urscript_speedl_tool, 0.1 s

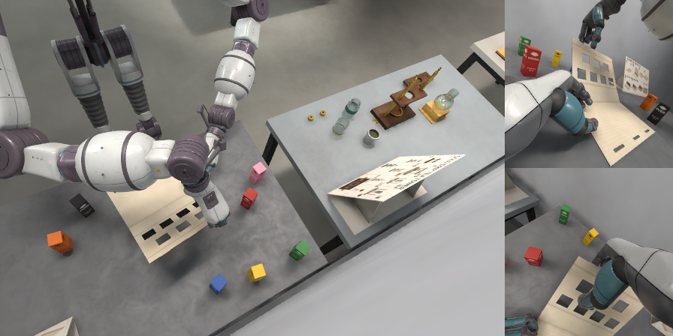R 4 875 318, -15 97 21, 58 26 -77, 42, tips 21 15 153, 21 101 155, 9 54 93. L -83 1027 508, -71 48 -51, -46 24 86, 37, tips 24 -32 153, 30 -88 155, 6 -90 154. Base. Camera 1049, 13 88 46, 99 -15 0

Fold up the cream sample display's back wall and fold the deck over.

speedl(in_tool([-0.019, -0.213, -0.088, 0.00, 0.00, 0.00]), a=5) # right
rq_move(166) # right
set_thumb([0.000, 0.000, 0.000]) # right
set_index([0.000, 0.000, 0.000]) # right
set_middle([0.000, 0.000, 0.000]) # right
speedl(in_tool([0.000, 0.000, 0.000, 0.00, 0.00, 0.00]), a=5) # left
rq_move(169) # left
set_thumb([0.000, 0.000, 0.000]) # left
set_index([0.000, 0.000, 0.000]) # left
set_middle([0.000, 0.000, 0.000]) # left
set_base([0.000, 0.000, 0.00])
